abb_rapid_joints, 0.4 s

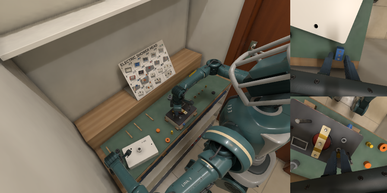R joints 87 5 -93 91 -93 86 -133, 398 63 115, 0 0 -100, -64 77 0, 10. L joints 76 86 -92 84 -89 74 -101, 378 564 54, 0 0 -100, -99 16 0, 28. Torso joints 382. Base. Camera 48 534 936, 56 -38 -74, -66 -74 -13
T_ROB_R: MoveAbsJ [87.5,4.7,-93.4,91.2,-92.7,86.4,-133.3], vmax, fine, tool0;
T_ROB_R: g_MoveTo 10.4;
T_ROB_L: MoveAbsJ [76.0,85.8,-92.3,84.4,-89.4,73.6,-100.7], vmax, fine, tool0;
T_ROB_L: g_MoveTo 28.4;
Set_torso [381.9];
Set_base [0.0,0.0,0.0];

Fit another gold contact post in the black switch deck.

T_ROB_R: MoveAbsJ [86.8,4.7,-94.0,91.0,-93.3,85.8,-133.5], vmax, fine, tool0;
T_ROB_R: g_MoveTo 0.4;
Set_base [-0.1,0.1,0.0];
